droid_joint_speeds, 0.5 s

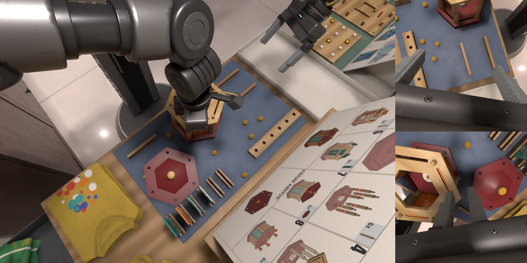R joints 117 4 -116 100 -62 22 134, 496 -46 204, 1 0 -100, 78 -62 1, 22. L joints 108 51 -107 102 -62 37 31, 493 252 230, -15 -54 -83, -88 45 -13, 110. Torso joints 727. Base. Camera 666 -186 703, -28 23 -93, 67 74 -1

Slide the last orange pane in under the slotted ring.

[-0.02, 0.27, -0.09, -0.09, -0.07, 0.01, 0.30, 0.80, 0.00, 0.00, 0.00, 0.00, 0.00, 0.00, 0.00, 0.00, -0.002, 0.000, 0.000, 0.000]
